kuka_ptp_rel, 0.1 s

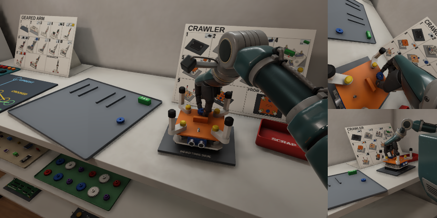R joints 89 32 -76 89 89 -67 0, 593 16 81, -1 0 -100, 54 84 0, 15, tips 16 26 124, 15 67 125, 7 45 63, -10 43 56, -22 42 51. Torso joints 556. Camera 171 -230 377, 62 59 -53, 68 -73 -1

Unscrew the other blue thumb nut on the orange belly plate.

PTP_REL {A1 1.23, A2 -0.63, A3 -1.60, A4 2.48, A5 -6.44, A6 -2.90, A7 14.29}
GRIP(16.7)
